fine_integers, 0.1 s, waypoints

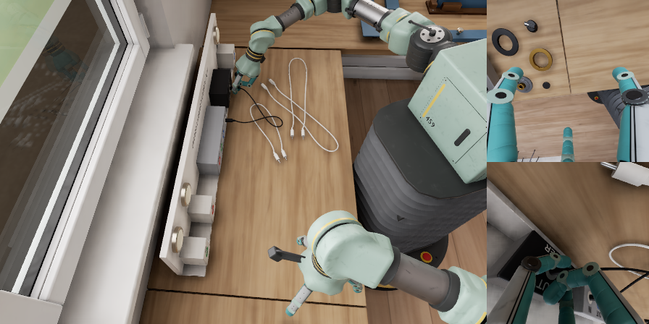R 515 -527 752, 43 6 -90, -11 99 2, 8, tips 0 -3 138, -18 -10 95, -12 3 149. L 562 242 991, 0 0 -100, 0 -100 0, 142, tips 0 82 147, 71 -41 147, -71 -41 147. Base. Camera 716 337 1690, -11 -50 -86, -96 29 -4
51525,-52665,75236,-1405,26944,534,832,0,-315,13783,-1790,-1012,9507,-1237,318,14853,56157,24157,99070,-31402,-6,39,14210,0,8201,14657,7109,-4105,14653,-7109,-4106,14653,0,0,0

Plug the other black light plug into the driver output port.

50665,-52465,75345,-1482,26946,555,439,0,485,14083,-1780,-1002,9509,-418,-356,14388,56091,24184,99115,-31415,-7,11,14210,0,8202,14656,7109,-4105,14653,-7109,-4106,14653,-25,14,-7
